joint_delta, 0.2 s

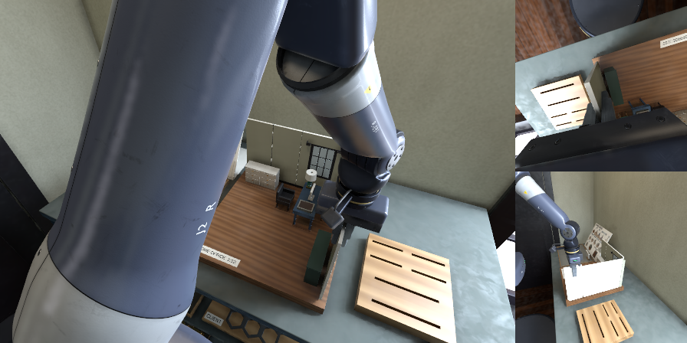R joints 27 38 98 0 44 154, 428 -190 210, 0 0 -100, 3 100 0, 5. Torso joints 595. Base. Camera 62 -156 660, 71 28 -65, 37 -93 1

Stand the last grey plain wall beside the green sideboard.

R500505502500494500495 B500500500
